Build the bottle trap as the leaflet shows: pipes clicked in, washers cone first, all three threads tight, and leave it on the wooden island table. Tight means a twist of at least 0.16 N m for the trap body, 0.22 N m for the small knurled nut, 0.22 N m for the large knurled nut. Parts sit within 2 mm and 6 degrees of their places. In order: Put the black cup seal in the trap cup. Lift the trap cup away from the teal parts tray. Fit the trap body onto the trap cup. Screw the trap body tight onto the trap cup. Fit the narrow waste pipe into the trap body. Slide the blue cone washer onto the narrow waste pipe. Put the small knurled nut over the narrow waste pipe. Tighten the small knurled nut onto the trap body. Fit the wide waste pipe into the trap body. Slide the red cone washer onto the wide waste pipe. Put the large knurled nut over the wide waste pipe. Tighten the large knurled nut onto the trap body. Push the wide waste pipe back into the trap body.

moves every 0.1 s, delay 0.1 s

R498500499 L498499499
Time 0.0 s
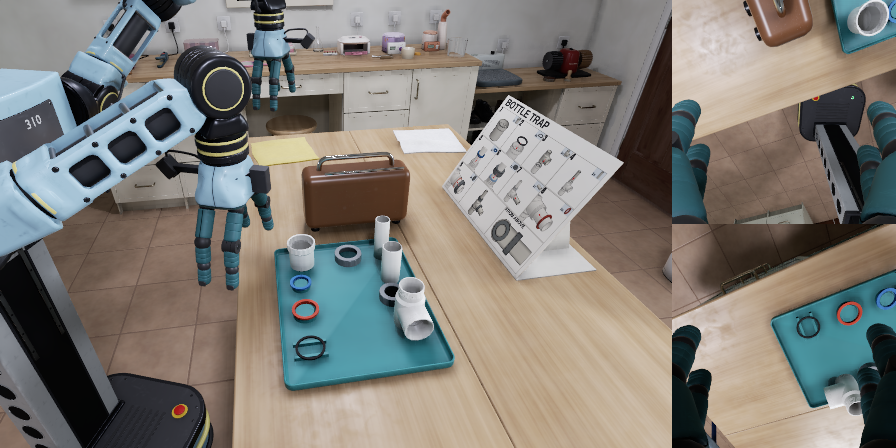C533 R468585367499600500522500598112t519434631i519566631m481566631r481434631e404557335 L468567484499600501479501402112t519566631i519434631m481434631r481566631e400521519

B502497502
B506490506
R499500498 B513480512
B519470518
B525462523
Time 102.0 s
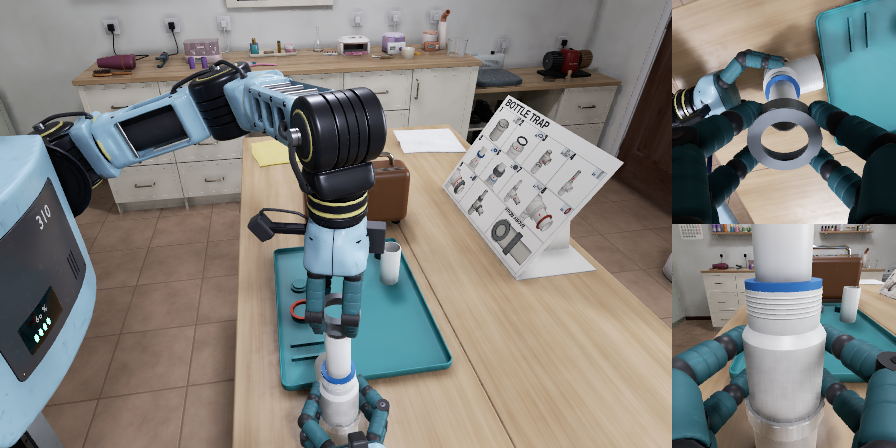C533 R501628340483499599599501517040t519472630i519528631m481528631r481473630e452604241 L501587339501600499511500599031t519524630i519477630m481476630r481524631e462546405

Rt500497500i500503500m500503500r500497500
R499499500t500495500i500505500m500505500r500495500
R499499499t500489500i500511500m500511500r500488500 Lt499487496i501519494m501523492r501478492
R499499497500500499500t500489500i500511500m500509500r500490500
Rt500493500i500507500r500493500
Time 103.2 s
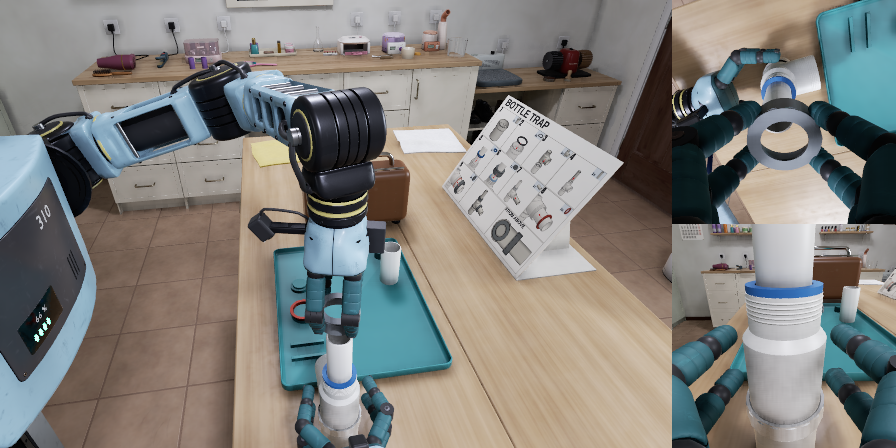C533 R501628339483499599599501517061t519462631i519539631m481539631r481462631e452604241 L501587339501600499511501599031t519524630i519477630m481476631r481524631e462546405

Rt500512500i500488500m500488500r500512500
Rt500504499i500493499m500493499r500507499
R499500500t500513497i500478495m500478495r500520495
Rt500522493i500465488m500465488r500533488
Rt500524492i500462486m500462486r500536486 Li501519493m501523491r501478491
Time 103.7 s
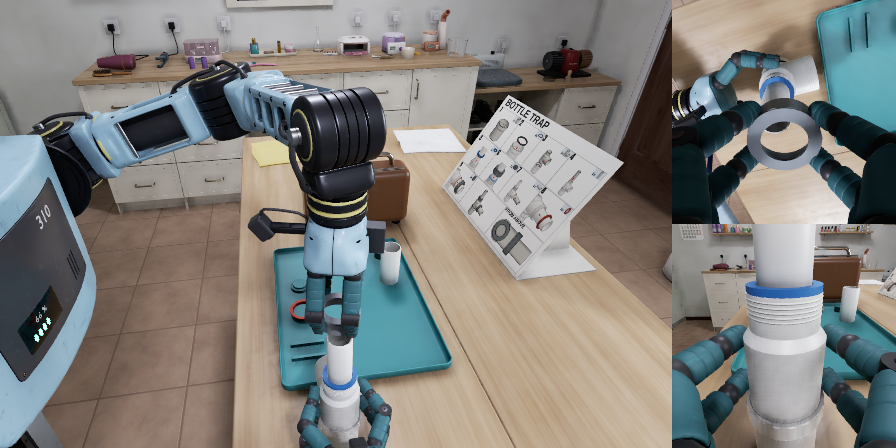C533 R501628339483499599599501517047t519469631i519532631m481532631r481469631e452604240 L501587339501600499511501599031t519524630i519477630m481476631r481524631e462546405

Ri500463486m500463486 Li501519493m501523491r501478491
Li501519493m501523491r501478491
Rt500522493 Li501519494m501523492r501478492
L500504498t499481493i501529488m501532486r501470486
L501511492t499479492i501531486m501534484r501468484
L501521490i501531486m501534484r501467484
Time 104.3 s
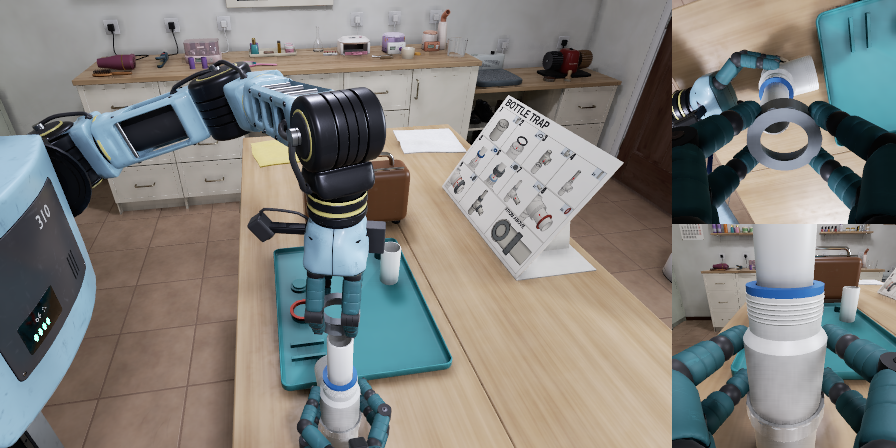C533 R501628339483499599599501517046t519470630i519532631m481532631r481470631e452604240 L501587339501600499511501599031t519524630i519477630m481476631r481524630e462546405

L501530493i501531486m501534483r501467484
L500536497
L499539501
L499539502i501531486m501534484r501468485
L499537501i501531486m501534484r501468484
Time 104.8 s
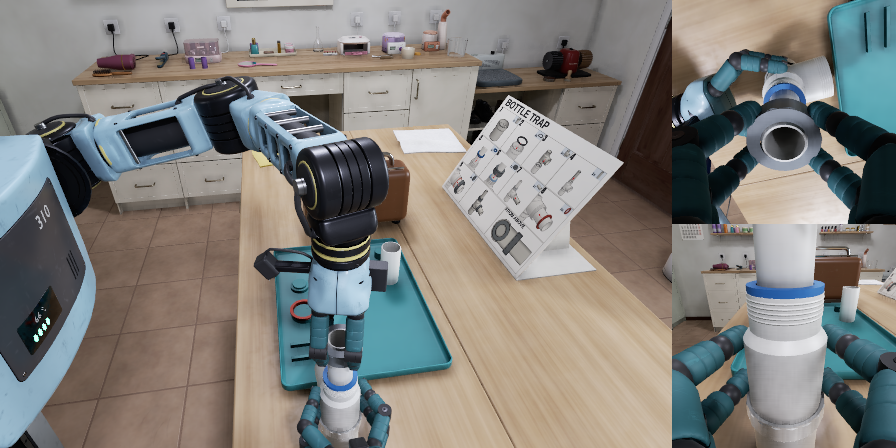C533 R501628339483499599599501517046t519470630i519532631m481532631r481470631e452604240 L502599337501600500511500599030t519523630i519477630m481476630r481523630e463551404

L499531501i501531486m501534483r501468484
L498525500i501531486m501534484r501468484
L499517501500512500500
L499509501500533500500
L499504500500552500500
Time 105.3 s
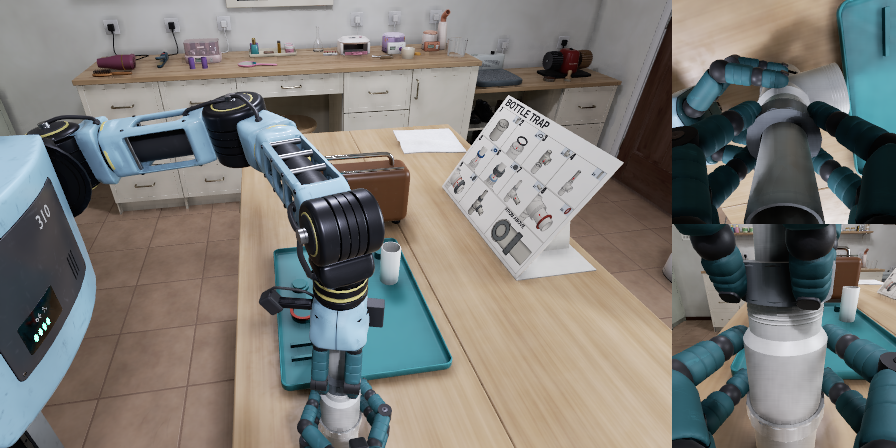C533 R501628339483499599599501517046t519470630i519532631m481532631r481470631e452603240 L502611337501600499514500599030t519523630i519477630m481476630r481523630e464557404

L500504500500563500500i501531486m501534484r501468485
L500504500500568500500i501531486m501534484r501468485
L499504500500569500500i501531486m501534484r501468485
L499503501500570500500i501531486m501534484r501468485
L499503500500570500500i501531486m501534484r501468485
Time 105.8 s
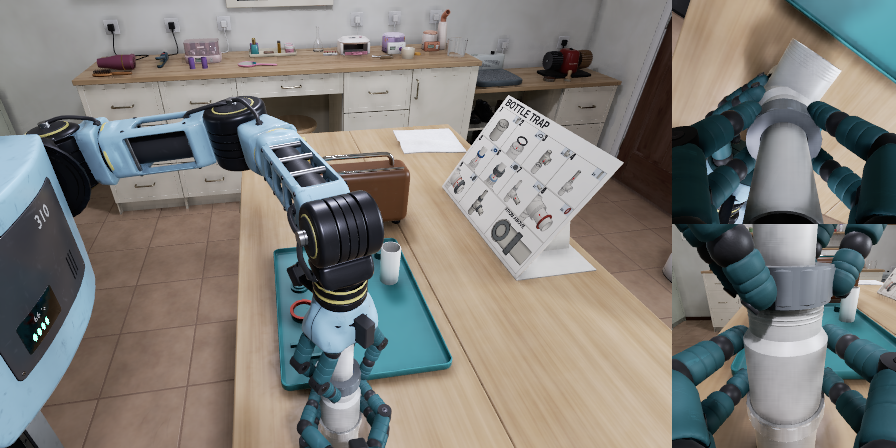C533 R501628338483499599599501517046t519470630i519532631m481532631r481470631e452604240 L501611337500600499587501550030t519523630i519477630m481476630r481523630e464558404

L500503500500570500500i501531486m501534484r501468485
L500503500500570499500i501531486m501534484r501468485
L499503500500570499500i501531486m501534484r501468485
L499503500500570499500i501531486m501534484r501468485
L499503500500570500500i501531486m501534484r501468485
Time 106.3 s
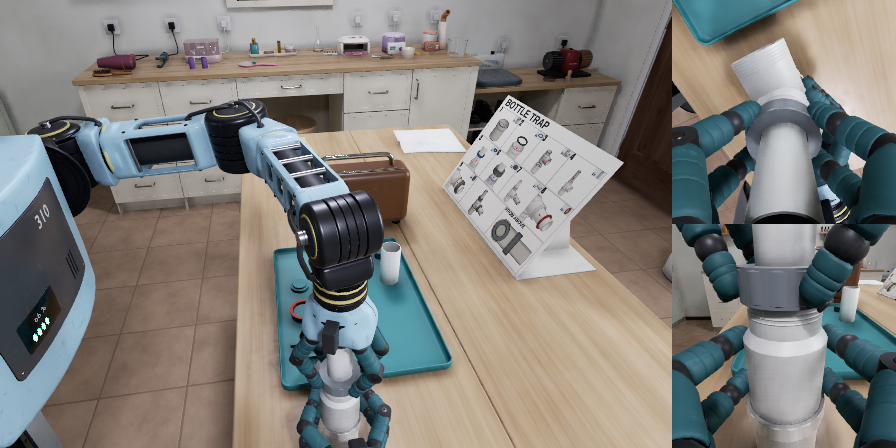C533 R501628338483499599599500517046t519470630i519532631m481532631r481470631e452604240 L501611338499600499590500456030t519523630i519477630m481476630r481523630e465560404

L499502500500571500500i501531486m501534484r501468485
L499502500500571500500i501531486m501534484r501468485
L499502500499570500500i501531486m501534484r501468485
L499502500499570500500i501531486m501534484r501468485
L499502500499570500500i501531486m501534484r501468485
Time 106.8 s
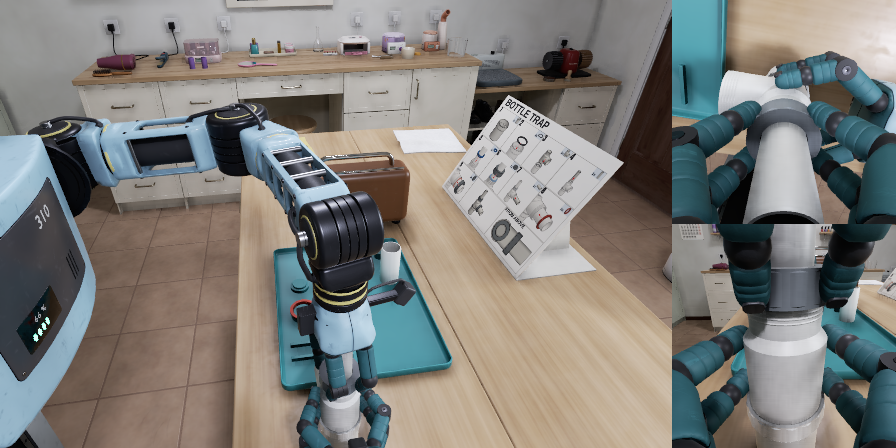C533 R501628339483499599599500517046t519470630i519532631m481532631r481470631e452604240 L501612339499600501523501403030t519523630i519477630m481476630r481523630e465560404

L499502500499570500500i501531486m501534483r501468484
L499501500499570500500i501531486m501534483r501468484
L499501501500570500500i501531486m501534483r501468484
L499501501500571500500i501531486m501534483r501468484
L498501501500571500500i501531486m501534483r501468484
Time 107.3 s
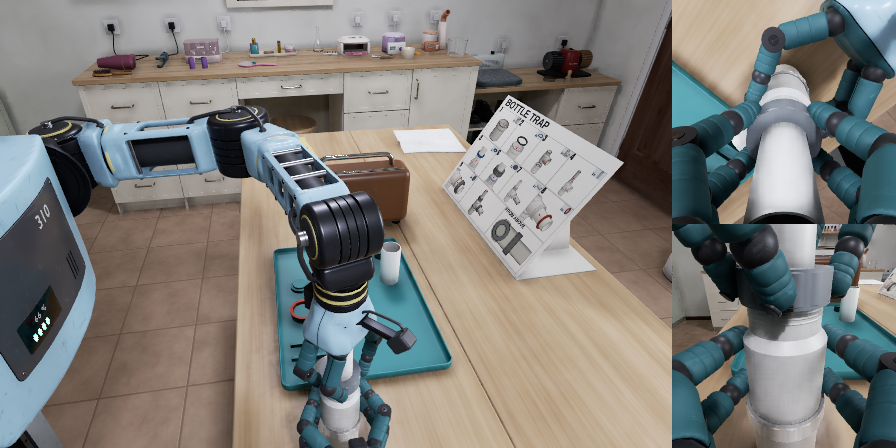C533 R501628339483499599599501517046t519470630i519532631m481532631r481470631e452604240 L502612339499600501432501426030t519523630i519477630m481476630r481523630e465561404

L498501501499570500500i502531486m501534483r501468484
L499501501499570500500t499481493i502531486m501534483r501468484
L499501501500570500500i502531486m501534483r501468484
L499501501500570500500i502531486m501534483r501468484
L499501501500570501500i502531486m502534483r502468484
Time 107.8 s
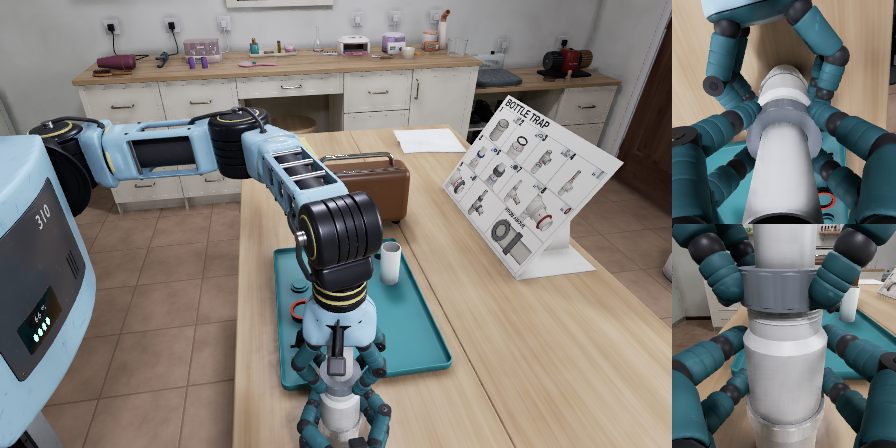C533 R501628339483499599599501517046t519470630i519532631m481532631r481470631e452603240 L503612338501600501401501515030t519523630i519477630m481476630r481523630e465562405

L499501501500559501500i502531486m502534483r502468484
L499501501500538500500i502531486m502534483r502468484
L499501501500519500500i502531486m502534483r502468484
Li502531486m502534483r502468484
Li502531486m502534483r502468484
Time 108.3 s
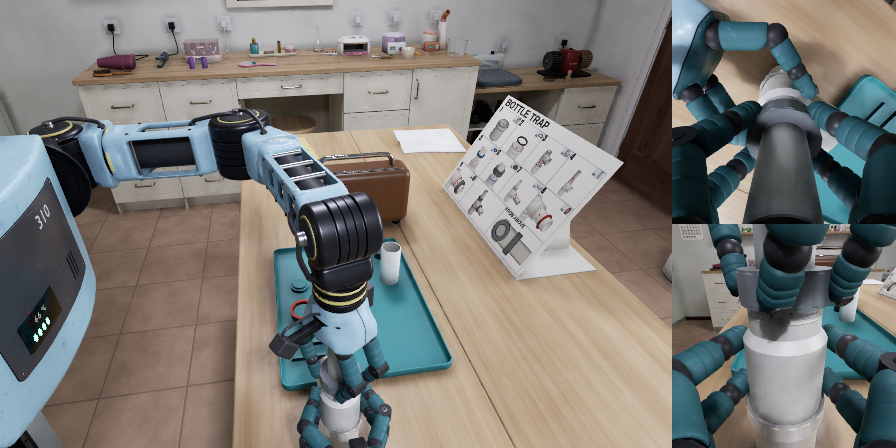C533 R501628339483499599599501517046t519470630i519532631m481532631r481470631e452603240 L503612337501600500435501576030t519523630i519477630m481476630r481523630e465562405

Li502531486m502534483r502468484
Li502531486m502534483r502468484
Rt500516496i500471491m500471491r500526492 Li502531486m502534483r502468484
Rt500506499i500490498m500490498r500509498 Li502531486m502534483r502468484
Rt500499500i500501500m500501500r500499500 Li502531486m502534483r502468484
R499499501500500501500t500497500i500503500m500503500r500497500 Li502531486m502534483r502468484
Rt500495500i500505500m500505500r500495500 Li502531486m502534483r502468484
R499499501499500501500t500491500i500508500m500508500r500491500 Li502531486m502534483r502468484
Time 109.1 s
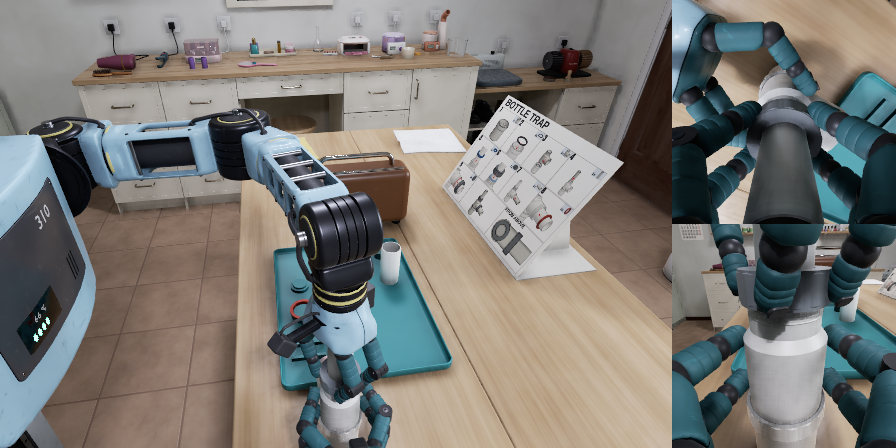C533 R501628339483499599599501517052t519467630i519535631m481535631r481467631e452603240 L503612337501600500436500577030t519523630i519477630m481476630r481523630e465562405

Ri500506500 Li502531486m502534483r502468484
R499500499t500496501i500503500m500503500r500495501 Li502531486m502534483r502468484
R500500497500500499500 Li502531486m502534483r502468484
R500500497 Li502531486m502534483r502468484
Li502531486m502534483r502468484
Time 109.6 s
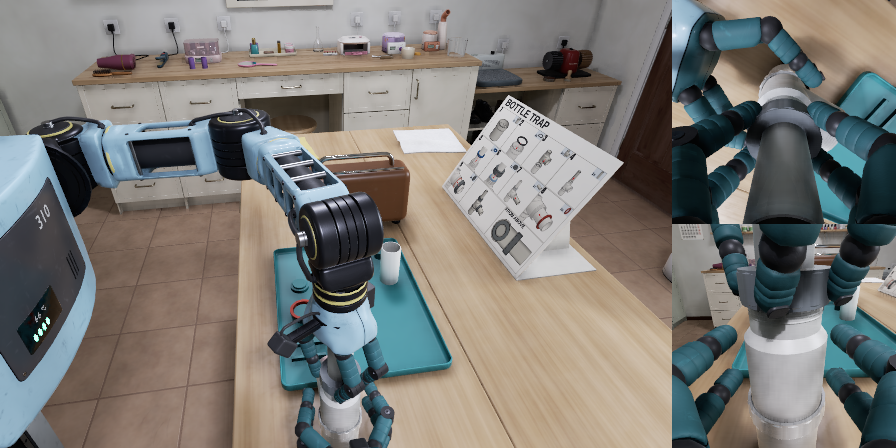C533 R501628338483499599599501517064t519460631i519540631m481541631r481460631e452603240 L503612337501600500436500577030t519523630i519477630m481476630r481523630e465562405

Li502531486m502534483r502468484
Li502531486m502534483r502468484
Li502531486m502534483r502468484
Li502531486m502534483r502468484
Li502531486m502534483r502468484
Li502531486m502534483r502468484
R499500501 Li502531486m502534483r502468484
Li502531486m502534483r502468484
Li502531486m502534483r502468484
Li502531486m502534483r502468484
Li502531486m502534483r502468484
Li502531486m502534483r502468484
Li502531486m502534483r502468484
Rt500512500i500488500m500488500r500511500 Li502531486m502534483r502468484
Li502531486m502534483r502468484
Rt500512500i500488500m500488500r500511500 Li502531486m502534483r502468484
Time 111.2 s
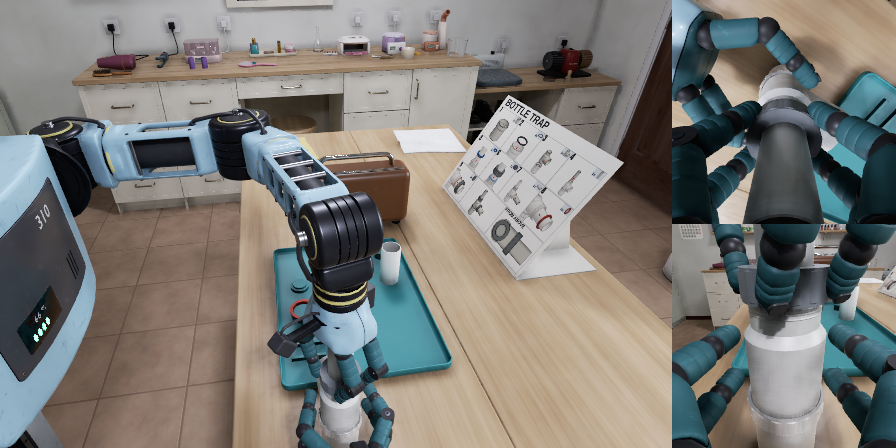C533 R501628338483499599599501517054t519465631i519536631m481536631r481464632e452603240 L503612337501600500436500577030t519523630i519477630m481476630r481523630e465562405

Rt500500499i500501500m500501500 Li502531486m502534483r502468484
Rt500506498i500491498m500491498r500508498 Li502531486m502534483r502467484
Rt500516496i500476494m500476494r500522494 Li502531486m502534483r502467484
Rt500525493i500462487m500462487r500535487 Li502531486m502534483r502468484
Rt500526492i500460485m500460485r500537485 Li502531486m502534483r502468484
Ri500461485m500461485 Li502531486m502534483r502468484
Li502531486m502534483r502468484
Lt499485496i502524491m502527489r502475490
Lt500495499i501509498m501510498r501491498
L499501501500496500500t500501500i500499500m500499500r500501500
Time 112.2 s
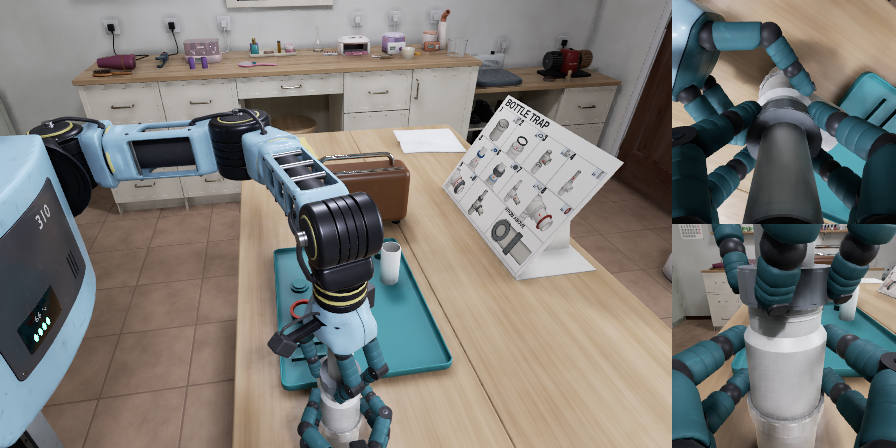C533 R501628338483499599599501517047t519470631i519532631m481532631r481470631e452603240 L503612337501600500436501577030t519523630i519477630m481476630r481524630e465562405

L499501501500477500500t500503500i500497500m500497500r500503500
L499501501500455500500t500505500i500495500m500495500r500505500
L499500501500438500500t500510500i500490500m500491500r500510500
L499499501500431500500t500510501i500489500m500491500r500511501
L499499501500428500500t500506501m500494500r500507501
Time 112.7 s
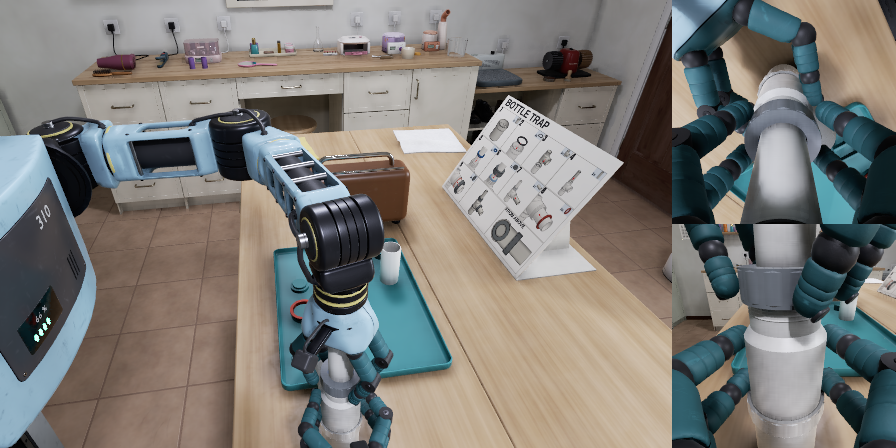C533 R501628338483499599599501517047t519470631i519532631m481532631r481470631e452603240 L503612338501600501407500538046t519531630i519469631m481468631r481531630e465562405

L499499501500427500500i500497500m500498500r500502501
L499499501500427500500
L498499501500427500500
L498500501500427500500i500501500
L498500501500427500500
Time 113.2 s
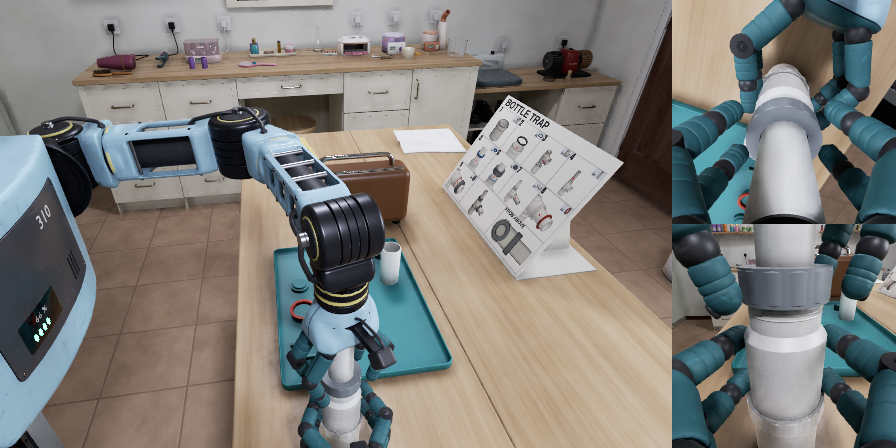C533 R501628338483499599599501517047t519470630i519532631m481533631r481470631e452603240 L502612339499600501426500433055t519535631i519464631m481465631r481535631e465562405

L499500501500427499500
L499499501500427499500
L499499501500427500500
L498499501500427500500
L498500501500427500500
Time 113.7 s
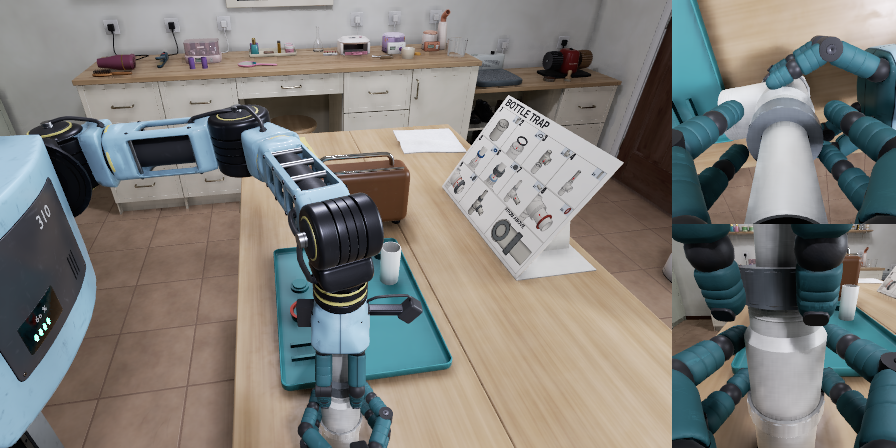C533 R501628338483499599599501517047t519470630i519532631m481533631r481470631e452603240 L501612339499600500509500400055t519535631i519464631m481465631r481535631e465561405

L499500501500427500500
L499500501500427500500
L499499501500427500500
L498499501500427500500
L498499500500427500500
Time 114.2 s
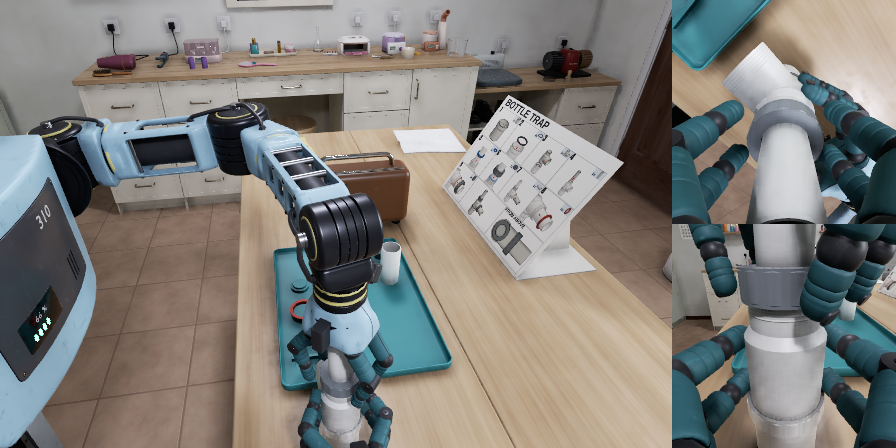C533 R501628338483499599599501517047t519470630i519532631m481532631r481470631e452603240 L501612338499600499590500456055t519535631i519464631m481465631r481535631e465560405

L498500500500427500500
L499500500500427500500
L499499501500427500500
L499499501500427500500
L499499501500427500500
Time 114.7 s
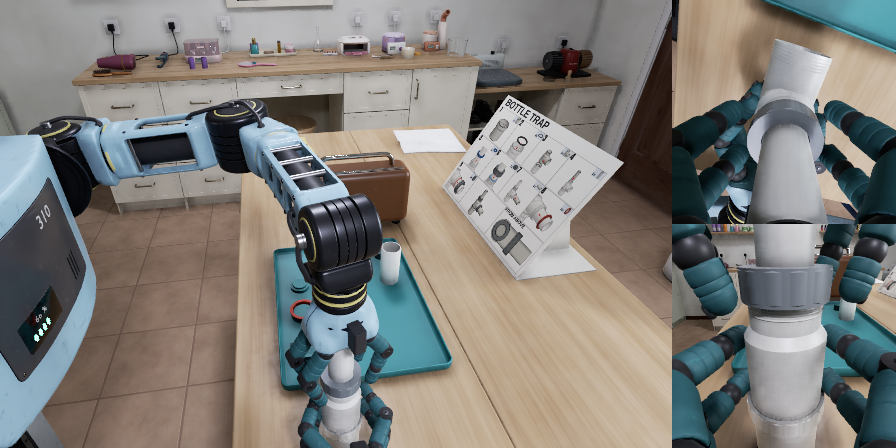C533 R501628338483499599599501517047t519470630i519532631m481533631r481470631e452603240 L501612337501600499578500563055t519535631i519464631m481465631r481535631e464559405

L499499501500427500500
L499500501500427500500
L499500501500431500500
L499500501500450500500
L499499501499471500500
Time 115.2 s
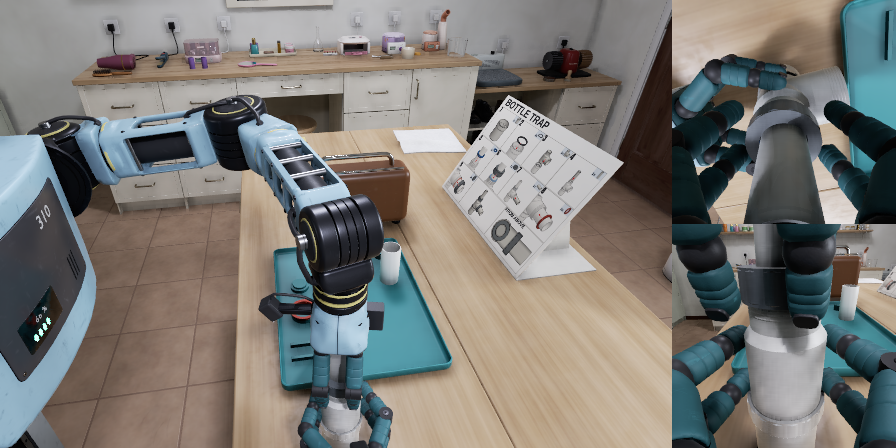C533 R501628338483499599599501517047t519470630i519532631m481532631r481470631e452603240 L502612336501600500500500600055t519535631i519464631m481465631r481535631e464557404

hold
hold
hold
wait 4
L498500502
hold
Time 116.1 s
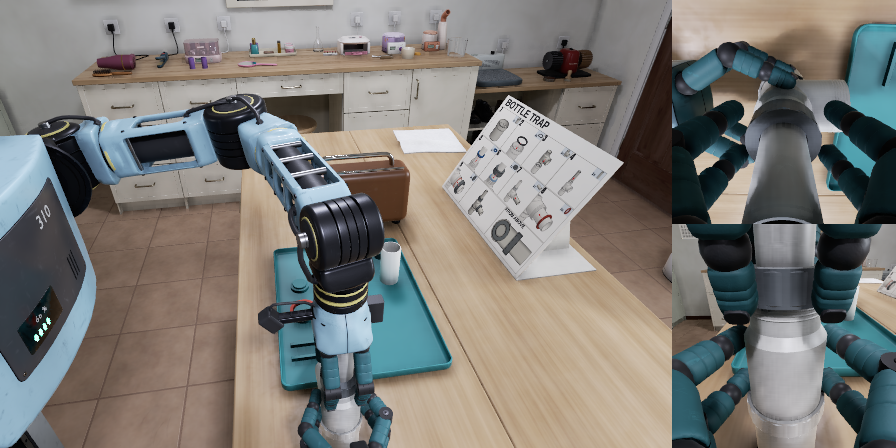C533 R501628338483499599599501517047t519470630i519532631m481532631r481470631e452603240 L503612337501600500483501598055t519535631i519464631m481465631r481535631e464557405

hold
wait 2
L499499501500501500500t500488500i500512500m500512500r500488500
L499498500
Lt500488500i500512500m500512500r500488500
L499498500500505500500t499500500i500501500m500501500r500498499
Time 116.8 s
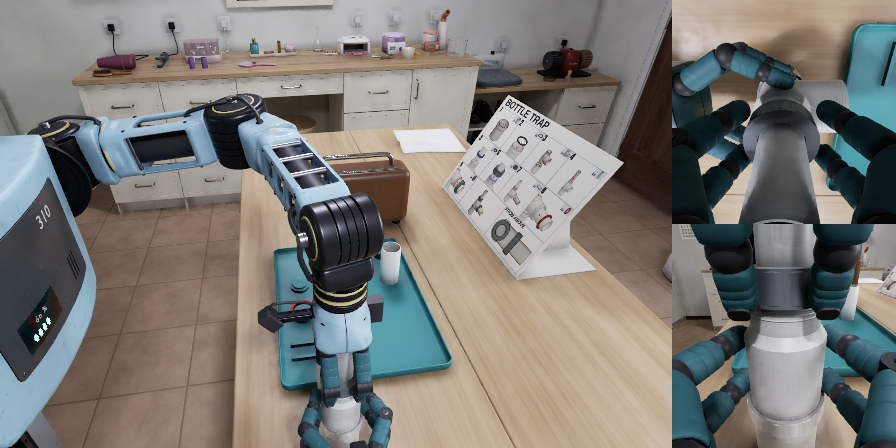C533 R501628338483499599599501517047t519470630i519532631m481532631r481470631e452603240 L502612337501600500483501599040t519527631i519471631m481471631r481528632e464557405

L499499501500524500500t499494498i500511497m500512497r500488496
L499499501500546500500t500486495i500523492m500524492r500476491
L499499501500562500500t500479492i500532487m500533486r500468486
L499499501500570500500t500478491i500533485m500534484r500466484
L498499501500572499500m500534484r500466484
